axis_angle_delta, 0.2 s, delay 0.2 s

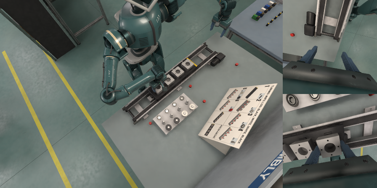R 341 -140 1000, 0 0 -100, 0 -100 0, 64. L 320 430 1071, 0 0 -100, -100 0 0, 80. Base. Camera 682 -409 1943, -37 15 -92, 62 77 -13

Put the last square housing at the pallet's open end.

right position: -0.4 -0.2 -1.2; rotation: 0.59 -0.39 -0.71 0.7; gripper: 5.1
left position: 0.0 0.0 0.0
base: 0.0 0.0 0.0
